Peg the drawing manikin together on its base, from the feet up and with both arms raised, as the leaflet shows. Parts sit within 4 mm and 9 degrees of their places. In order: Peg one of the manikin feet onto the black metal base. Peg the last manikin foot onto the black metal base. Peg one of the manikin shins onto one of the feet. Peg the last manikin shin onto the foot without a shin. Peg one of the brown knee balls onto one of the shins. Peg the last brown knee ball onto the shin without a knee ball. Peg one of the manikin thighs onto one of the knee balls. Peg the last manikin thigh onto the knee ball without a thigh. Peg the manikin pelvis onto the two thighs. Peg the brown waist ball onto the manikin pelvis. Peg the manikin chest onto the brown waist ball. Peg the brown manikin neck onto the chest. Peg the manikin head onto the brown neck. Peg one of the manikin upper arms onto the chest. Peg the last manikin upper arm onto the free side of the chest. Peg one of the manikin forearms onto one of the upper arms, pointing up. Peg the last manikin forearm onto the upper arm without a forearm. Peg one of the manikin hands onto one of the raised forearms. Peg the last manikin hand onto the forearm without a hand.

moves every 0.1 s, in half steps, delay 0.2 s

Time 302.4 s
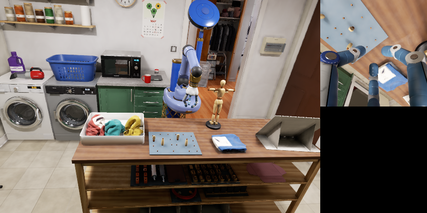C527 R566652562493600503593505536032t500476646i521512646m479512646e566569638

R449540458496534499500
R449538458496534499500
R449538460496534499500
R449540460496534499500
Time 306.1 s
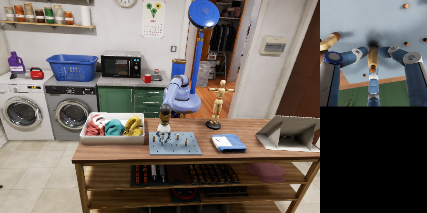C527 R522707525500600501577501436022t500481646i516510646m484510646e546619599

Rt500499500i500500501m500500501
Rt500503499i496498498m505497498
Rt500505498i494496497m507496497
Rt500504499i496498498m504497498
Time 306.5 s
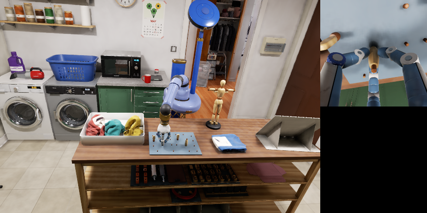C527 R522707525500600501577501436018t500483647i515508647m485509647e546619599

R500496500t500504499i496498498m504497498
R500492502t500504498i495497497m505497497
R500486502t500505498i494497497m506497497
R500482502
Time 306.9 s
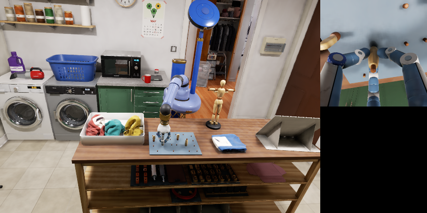C527 R522707525500600501577501436015t500484646i514508646m487508646e546619599

R500472500t500505498
R500462500m506496497
R500462502
R500470502
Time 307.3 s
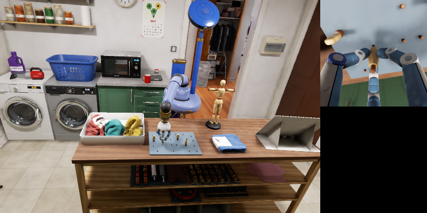C527 R522702526500600501577500436015t500485646i513508646m487508646e546616600

R500482500i494496497
Rt500506497
Ri493496497m507496496
hold
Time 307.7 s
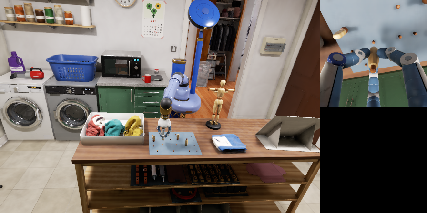C527 R522696526500600501577500436015t500485646i513508646m487508646e547613601

R502498500
R511492506
R525484512
R548470521
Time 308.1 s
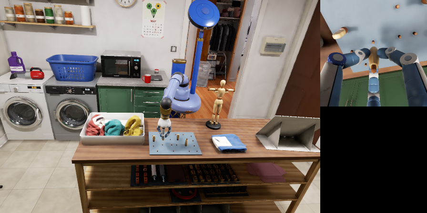C527 R523696526500600501577500436014t500485646i513508646m487508646e547614601

R567458528i492496496
R578452531500500502500t500507497m508495496
R580450532i492495496
R582450534
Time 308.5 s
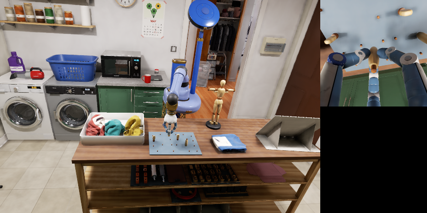C527 R534689531499600500577500436014t500485646i513508646m487508646e552602605

R584450536
R584448536
R584448534
R582450534
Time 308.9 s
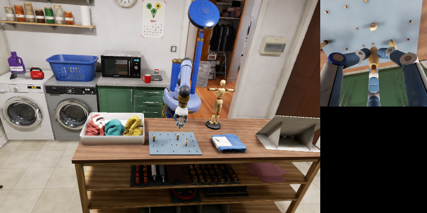C527 R553678538499600500577501436014t500485646i513508646m487508646e562588613

R582450532
R582450532502500500500
R582450534
R580450534
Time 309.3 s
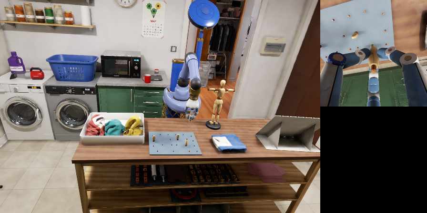C527 R571667546499600500577501436014t500485646i513508646m487508646e570579622

R580450534
R582452534502500500500
R582450534
R582450532
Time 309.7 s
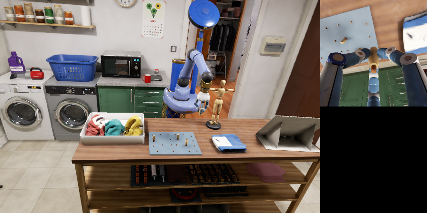C527 R590656553498600500577502436014t500485646i513508646m487508646e576573630

R582450532
R582452532
R584450532
R584450532i491496496
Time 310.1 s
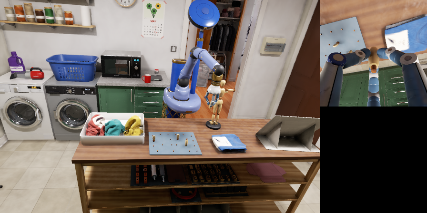C527 R608644560498600500577502436014t500485646i513508646m487508646e582571636

R582452534502500500500
R584452532
R584452532
R577456539500500500500
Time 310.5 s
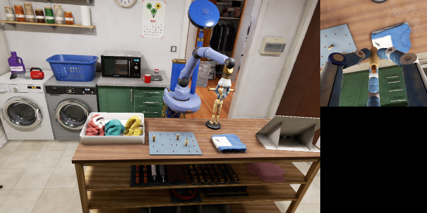C527 R627633568497600501577503436014t500485646i513508646m487508646e587571638

R572458549
R568458560
R565462568
R558466575502500500500
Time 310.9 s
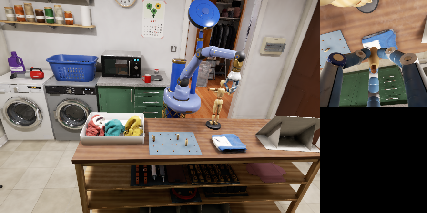C527 R644623577497600501577503436014t500485646i513508646m487508646e594572639

R552468578
R543474567
R533482553
R523496538
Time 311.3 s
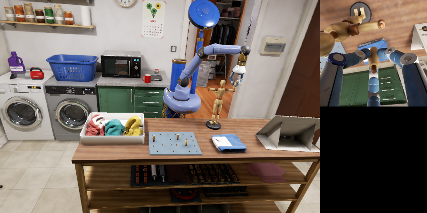C527 R657616594497600501577503436014t500485646i513508646m487508646e598571644

R516510527
R508518515
R501520506
R498512500
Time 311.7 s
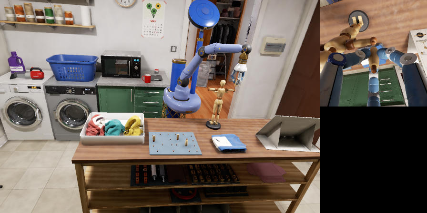C527 R662616602497600501577503436014t500485646i513508646m487508646e600570648

hold
R500500500
hold
Rm509496496
R498504502
R498508502
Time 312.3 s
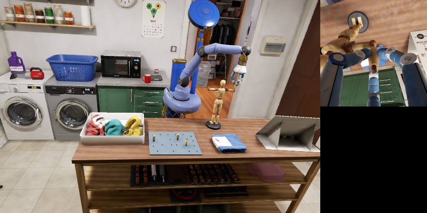C527 R662618602497600501577503436014t500485646i513508646m487508646e599570648

R498508502
R500508500
R500508500
R498510500
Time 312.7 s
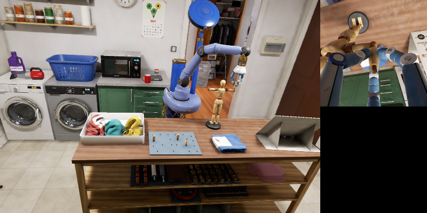C527 R662620602497600501577503436014t500486646i513508646m487508646e599569649

hold
hold
hold
R500504500
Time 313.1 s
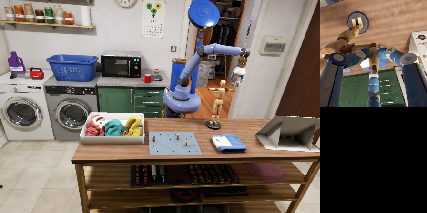C527 R662621602497600501577503436014t500486646i513508646m487508646e598569649

R498508500t500505498i493497497m507497497
R498506500t500502499i498499499m502499499
Rt500499500i501500500m499500500
Rt500499500i501501500m499501500
Rt500498500i501501500m498501500
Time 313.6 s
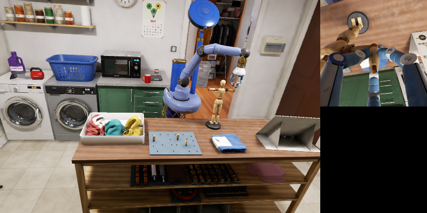C527 R661623602497600501577503436015t500485646i513508646m487508646e598569649

Rt500498500i502501500m498501500
Rt500495500i504502500m496502500
Rt500495500i504502500
Rm497501500
Rt500498500i502501500
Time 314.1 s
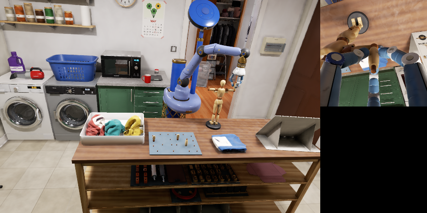C527 R661623602497600501577503436021t500482646i516510646m484510646e598569649

hold
hold
R498484500m499500500
R498466502
R498448502
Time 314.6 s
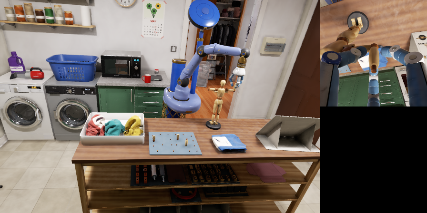C527 R661623602497600501577503436028t500478646i519512646m481511646e598569649

R494436497500498502500
R482440483500496502500
R468456469500494500500t500498500i502501500m498501500
R456482457500494500500
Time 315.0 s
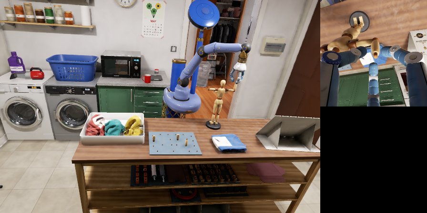C527 R661612602497600501577503437029t500478646i519512646m480511646e599570648

R446506450500494500500m499501500
R437520443500492500500
R432526438500490500500
R428530435500490500500
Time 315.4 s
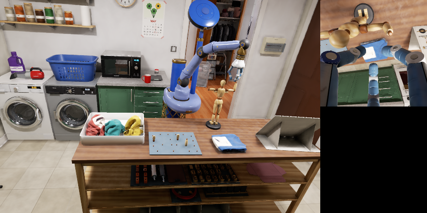C527 R651607593497600501580503440032t500476646i521513646m479512646e597570645

R428532435500490500500
R428532435498490500500
R428532435498490500500
R430538436500490500500
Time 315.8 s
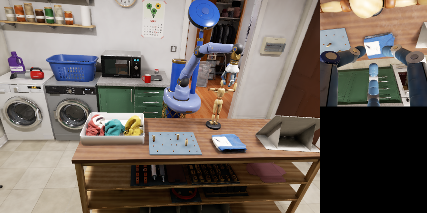C527 R636614579497600502585503447033t500476646i521513646m479512646e590569642

R430544436500490500500
R432548438498490500500
R433552444498490500500
R435558448498492500500
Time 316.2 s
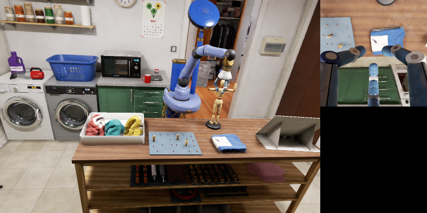C527 R620623565498600502589503454033t500476646i521513646m479512646e586571636

R436562451498492500500
R438564455500490500500e489516474
R439566459500490500500
R441568461498490500500
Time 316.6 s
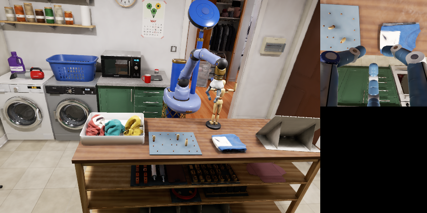C527 R605635553498600501592502460033t500476646i521513646m479512646e581574630

R439572461498490500500
R437574463498490500500
R437576463498490500500
R437574463498490500500
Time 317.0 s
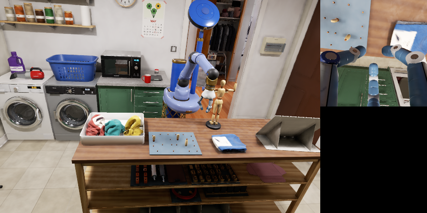C527 R592651544499600501595501468033t500476646i521513646m479512646e578579623

R439572463498492500500
R441570463498492500500
R443570464498490500500
R452568465498490500500
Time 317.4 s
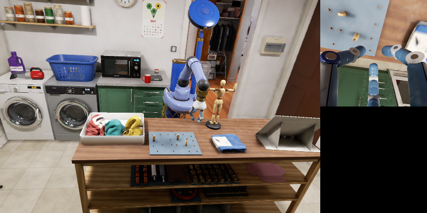C527 R578668536499600501597501475033t500476646i521513646m479512646e572586614

R462564468498492500500
R474564482
R487562494498496502500
R494548499
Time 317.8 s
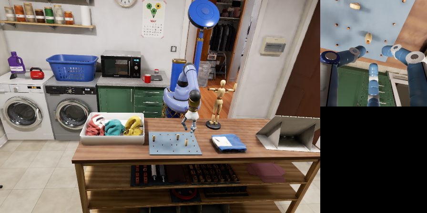C527 R567683528500600501598500482033t500476646i521513646m479512646e567597606

R498530498
hold
R500502500
hold
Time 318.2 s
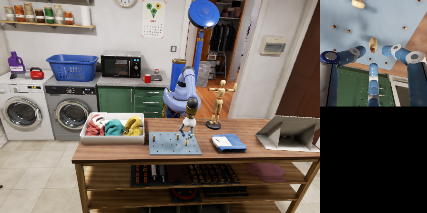C527 R564694527499600500599501483033t500476646i521513646m479512646e566602603

hold
R500512500
R500528500
R498546500
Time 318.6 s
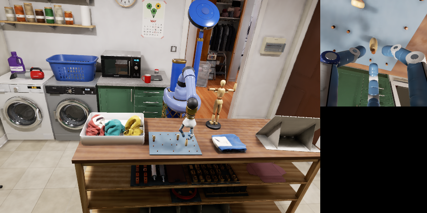C527 R564695527499600500599501483033t500476646i521513646m479512646e566602603

R498554500
R500544500
R500528500
R500514502
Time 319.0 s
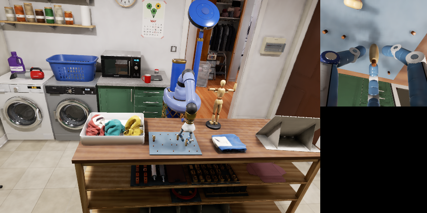C527 R564705527499600500599501483033t500476646i521513646m479512646e565606600

hold
hold
Rt500502500i498499500m502499500
Rt500507500i494496500m507496500
Rt500502500i499499500m501499500
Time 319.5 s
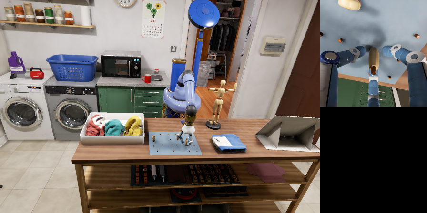C527 R564708527499600500599501483033t500476646i521513646m479512646e565608600

Rt500504499i494496498m506497498
Rt500503500i497498500m503498500
hold
Rt500503501i498499501m503499501
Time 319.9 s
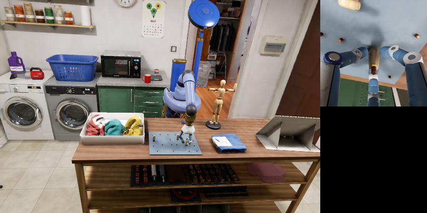C527 R564708527499600500599501483024t500480646i518510646m483510646e565608600

Rm501500500
Rt500503499i496498498m504497498
Rt500504497i494496496m507496496
R500498500
